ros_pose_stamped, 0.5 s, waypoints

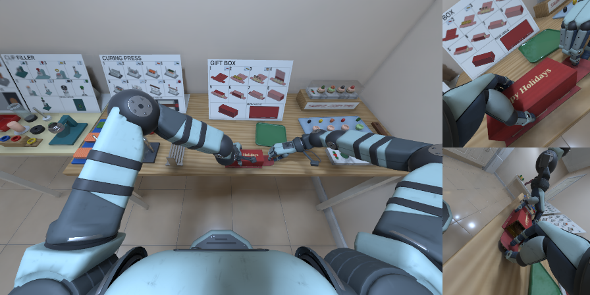R 478 -238 20, 1 26 -97, 4 96 26, 6, tips 12 25 105, 13 51 106, 6 36 62, -9 34 56. L 483 -88 30, -2 -31 -95, -100 5 0, 58, tips 14 -4 105, 17 -75 105, 3 -75 105, -11 -75 102. Base. Head 0 54. Camera 127 -3 607, 58 0 -81, 0 -100 0
right_pose: {position: {x: 0.4782, y: -0.2379, z: 0.0195}, orientation: {x: 0.022, y: 0.991, z: 0.131, w: 0.002}}
right_gripper: {position: 0.0060}
right_thumb: {thumb_x: 0.0122, thumb_y: 0.0253, thumb_z: 0.1046}
right_index: {index_x: 0.0130, index_y: 0.0514, index_z: 0.1058}
right_middle: {middle_x: 0.0056, middle_y: 0.0364, middle_z: 0.0624}
right_ring: {ring_x: -0.0087, ring_y: 0.0337, ring_z: 0.0557}
left_pose: {position: {x: 0.4835, y: -0.0879, z: 0.0302}, orientation: {x: 0.680, y: -0.716, z: 0.108, w: 0.114}}
left_gripper: {position: 0.0583}
left_thumb: {thumb_x: 0.0138, thumb_y: -0.0044, thumb_z: 0.1045}
left_index: {index_x: 0.0173, index_y: -0.0753, index_z: 0.1051}
left_middle: {middle_x: 0.0029, middle_y: -0.0755, middle_z: 0.1051}
left_ring: {ring_x: -0.0106, ring_y: -0.0753, ring_z: 0.1021}
base: {forward: 0.0000, left: 0.0000, turn_left: 0.000}
head: {pan: 0.000, tilt: 0.949}

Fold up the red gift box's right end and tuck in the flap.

right_pose: {position: {x: 0.4794, y: -0.2264, z: 0.0256}, orientation: {x: 0.022, y: 0.991, z: 0.131, w: 0.003}}
right_gripper: {position: 0.0000}
right_thumb: {thumb_x: 0.0132, thumb_y: 0.0294, thumb_z: 0.1041}
right_index: {index_x: 0.0129, index_y: 0.0516, index_z: 0.1058}
right_middle: {middle_x: 0.0056, middle_y: 0.0362, middle_z: 0.0624}
right_ring: {ring_x: -0.0087, ring_y: 0.0340, ring_z: 0.0560}
left_pose: {position: {x: 0.4836, y: -0.0880, z: 0.0301}, orientation: {x: 0.681, y: -0.716, z: 0.108, w: 0.114}}
left_gripper: {position: 0.0434}
left_thumb: {thumb_x: 0.0146, thumb_y: -0.0474, thumb_z: 0.0935}
left_index: {index_x: 0.0169, index_y: -0.0484, index_z: 0.1013}
left_middle: {middle_x: 0.0033, middle_y: -0.0631, middle_z: 0.1032}
left_ring: {ring_x: -0.0107, ring_y: -0.0698, ring_z: 0.1015}
